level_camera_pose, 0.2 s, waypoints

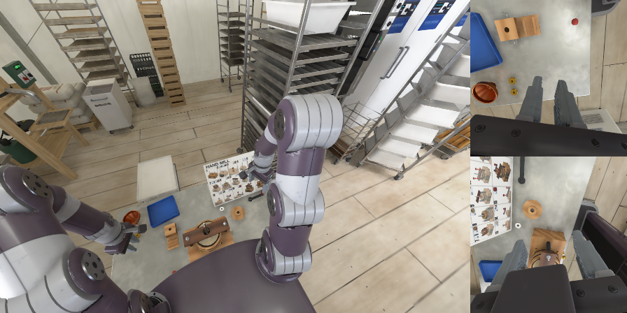R 103 594 387, 0 100 0, 68 0 -73, 68. L -410 706 171, 0 100 0, 5 0 -100, 21. Base. Camera 987, 0 73 68, 100 0 0
R526649347500600500568500427068 L398677293500600500505500400021 B500500500

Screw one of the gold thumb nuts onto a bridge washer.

R526658347500600500568500427068 L398686293500600500505500400021
